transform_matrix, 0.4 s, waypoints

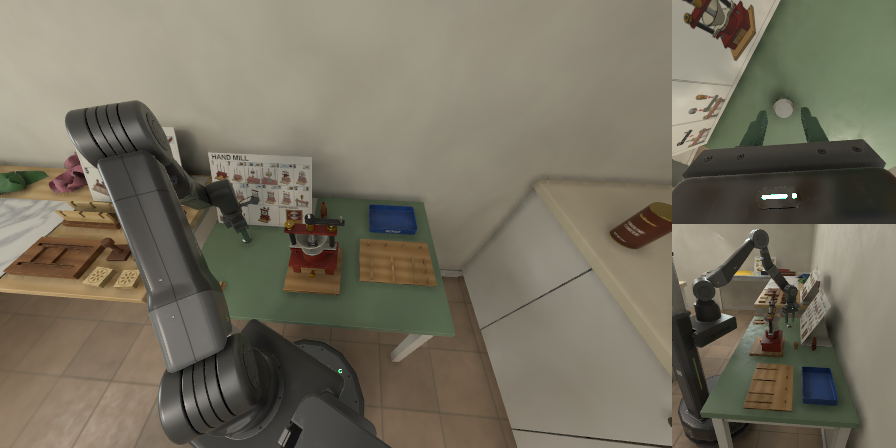R 461 -370 48, -1 0 -100, -90 43 1, 48. Base. Head -61 50. Camera -131 -69 776, 31 -56 -77, -88 -48 0
matrix: -0.426 -0.905 -0.006 0.461 -0.905 0.426 0.000 -0.370 0.002 0.005 -1.000 0.048; gripper: 0.048
base: 0.000 0.000 0.000
head: -1.066 0.880

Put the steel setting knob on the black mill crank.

matrix: -0.426 -0.905 -0.004 0.461 -0.905 0.426 -0.001 -0.370 0.003 0.004 -1.000 0.015
